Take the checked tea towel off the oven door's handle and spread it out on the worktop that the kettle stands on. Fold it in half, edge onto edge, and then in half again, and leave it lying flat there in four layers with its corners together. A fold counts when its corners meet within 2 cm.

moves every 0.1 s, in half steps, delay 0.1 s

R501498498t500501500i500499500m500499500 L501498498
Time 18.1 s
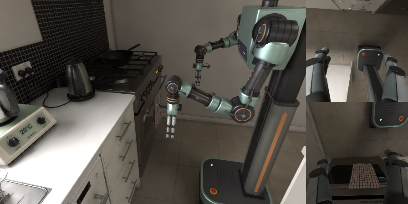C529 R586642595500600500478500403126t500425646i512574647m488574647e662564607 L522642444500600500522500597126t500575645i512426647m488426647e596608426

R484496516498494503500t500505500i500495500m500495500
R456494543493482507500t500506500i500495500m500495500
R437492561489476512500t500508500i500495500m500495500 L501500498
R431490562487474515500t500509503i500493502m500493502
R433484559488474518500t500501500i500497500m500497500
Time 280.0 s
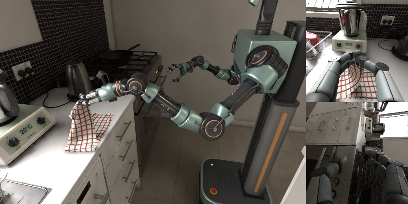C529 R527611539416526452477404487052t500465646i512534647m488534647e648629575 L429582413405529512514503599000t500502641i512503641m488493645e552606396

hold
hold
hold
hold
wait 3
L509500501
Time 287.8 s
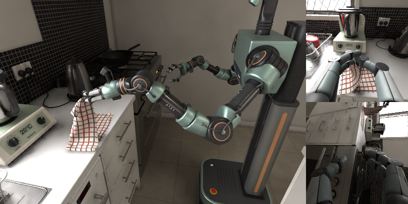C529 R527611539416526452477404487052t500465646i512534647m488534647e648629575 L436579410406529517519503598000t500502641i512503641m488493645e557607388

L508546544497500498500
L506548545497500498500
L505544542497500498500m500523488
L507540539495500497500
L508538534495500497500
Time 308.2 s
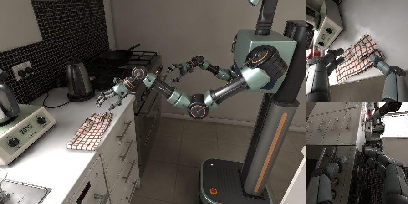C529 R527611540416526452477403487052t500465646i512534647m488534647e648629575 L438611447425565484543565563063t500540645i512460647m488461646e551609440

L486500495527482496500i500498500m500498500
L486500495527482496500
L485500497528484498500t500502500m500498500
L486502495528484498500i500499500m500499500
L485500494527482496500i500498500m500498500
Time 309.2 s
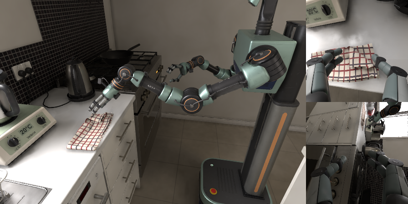C529 R527611540416526452477403487052t500465646i512534647m488534647e648629575 L429613445434575496519522596071t500545645i512457647m488457646e541598434

L483500489528482498500t500501500i500498500m500498500
L483502489527482496500
L485502490525484495500t500501500i500499500m500499500
L491514496516490499500
L496528502
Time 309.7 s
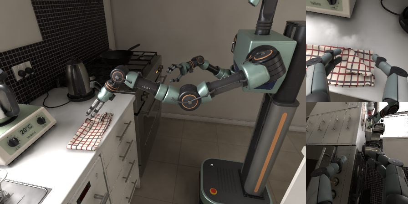C529 R527611540416526452477403487052t500465646i512534647m488534647e648629575 L425615443436577503505500600073t500546645i512455647m488455646e538593430

L499532504
L499524504
L501516506
L503508507
L504502512
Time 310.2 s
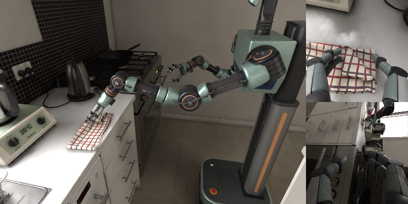C529 R527611540416526452477403487052t500465646i512534647m488534647e648629575 L424622445436577503505500600073t500546645i512455647m488455646e539594431

L503496517
L503492521
L503488521
L504486519
L503486517
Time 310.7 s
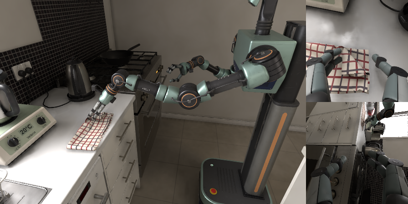C529 R527611540416526452477403487052t500465646i512534647m488534647e648629575 L424620450436576503505500600073t500546645i512455647m488455646e539593434

L502488511
hold
hold
hold
hold
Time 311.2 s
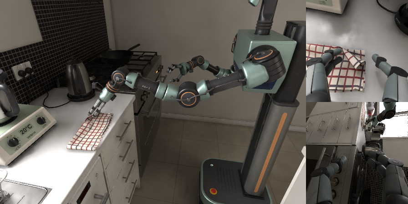C529 R527611540416526452477403487052t500465646i512534647m488534647e648629575 L424619452436576503505500600073t500546645i512455647m488455646e538592435

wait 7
L501494498
L501488496497500501500
L498482492493500503500
L500482490492500504500
L497482486492500504500
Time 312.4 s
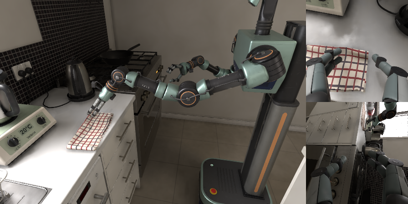C529 R527611540416526452477403487052t500465646i512534647m488534647e648629575 L424617451435576501505503600073t500546645i512455647m488455646e538591435

L496486481491500503500
L494490477491500503500
L494498474491500503500
L494510477
L494518484497500501500
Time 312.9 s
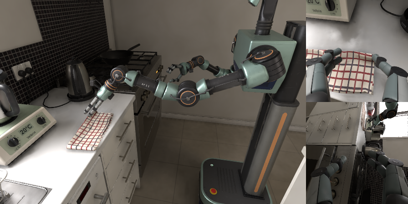C529 R527611540416526452477403487052t500465646i512534647m488534647e648629575 L422615445433574495505512599073t500546645i512455647m488455646e538590434

L496524492
L495524497
L497522501
L499518502
L499516502
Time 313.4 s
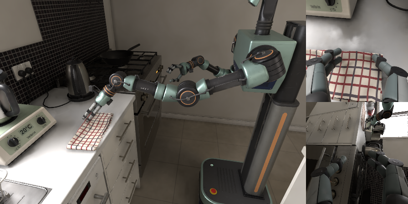C529 R527611540416526452477403487052t500465646i512534647m488534647e648629575 L420621444433574494505512599073t500546645i512455647m488455646e537590434

L500512500
hold
hold
L503492499
L503486499
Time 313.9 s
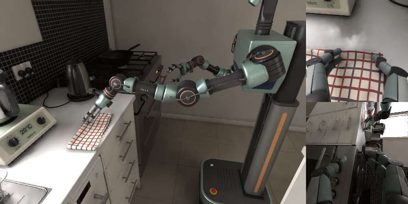C529 R527611540416526452477403487052t500465646i512534647m488534647e648629575 L419624444433574494505512599073t500546645i512455647m488455646e537590434

L508472498
L515464496
L521462495
L522466493
L516480494
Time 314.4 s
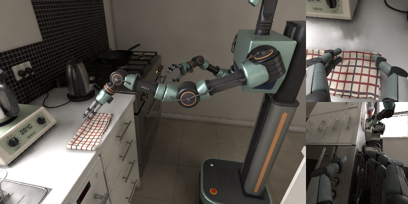C529 R527611540416526452477403487052t500465646i512534647m488534647e648629575 L422616443433574495505512599073t500546645i512455647m488455646e538592433

L507492497
L503498499
hold
hold
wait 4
L495498504499500502500
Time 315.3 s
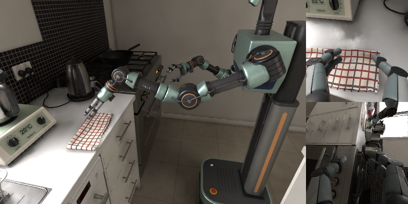C529 R527611540416526452477403487052t500465646i512534647m488534647e648629575 L423615443433574494505512599073t500546645i512455647m488455646e539593433

L487502508497500505500
L485508511494502505500
L485514511492502504500
L489520509495500504500
L494526505
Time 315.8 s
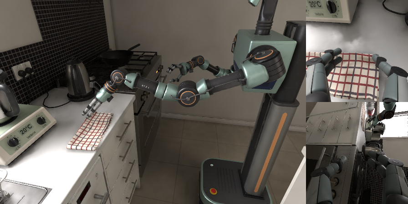C529 R527611540416526452477403487052t500465646i512534647m488534647e648629575 L419617446430571492505517598073t500546645i512455647m488455646e537590436

L499524502
L502518501
L503514499
L503508499
hold
